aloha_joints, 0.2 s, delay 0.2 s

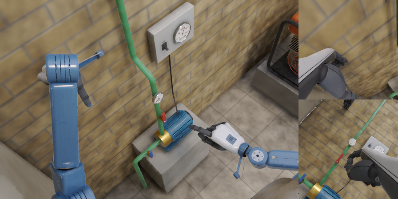R joints -30 46 -18 122 -72 -27 104, 533 -306 840, 69 9 -72, 71 12 69, 0, tips 46 111 134, 41 156 172, 8 57 91, -14 53 84, -31 53 78. L joints 73 9 -31 90 27 -116 34, 830 71 1354, 0 0 -100, -100 0 0, 136, tips 21 15 175, 30 -148 177, 6 -149 178, -18 -150 173, -40 -147 146. Torso joints 480. Camera 147 179 2184, 47 -27 -84, -65 -75 -12
[1.272, 0.155, -0.541, 1.566, 0.468, -2.020, 0.597, 1.00, 0.021, 0.015, 0.175, 0.030, -0.148, 0.177, 0.006, -0.149, 0.178, -0.018, -0.150, 0.173, -0.040, -0.147, 0.146, -0.525, 0.811, -0.310, 2.121, -1.261, -0.471, 1.815, 0.00, 0.046, 0.111, 0.134, 0.041, 0.156, 0.172, 0.008, 0.057, 0.091, -0.014, 0.053, 0.084, -0.031, 0.053, 0.078, 0.480]

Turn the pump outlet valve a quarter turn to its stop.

[1.272, 0.154, -0.540, 1.567, 0.469, -2.021, 0.599, 1.00, 0.021, 0.015, 0.175, 0.030, -0.148, 0.177, 0.006, -0.149, 0.178, -0.018, -0.150, 0.173, -0.040, -0.147, 0.146, -0.195, 0.757, -0.538, 2.044, -0.892, -0.574, 1.463, 0.00, 0.046, 0.111, 0.134, 0.040, 0.156, 0.172, 0.008, 0.057, 0.091, -0.014, 0.054, 0.083, -0.031, 0.053, 0.078, 0.480]
